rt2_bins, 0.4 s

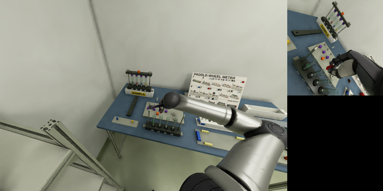R 441 -297 1062, 0 0 -100, 88 -47 0, 5, tips 12 30 105, 20 49 105, 6 47 106, -8 35 47. Base. Head -24 40. Camera 127 -38 1508, 70 -31 -64, -41 -91 0

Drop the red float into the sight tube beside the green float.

0 128 127 119 128 128 128 255 128 128 128 128 128 128 128 128 128 128 128 128 128 128 128 128 128
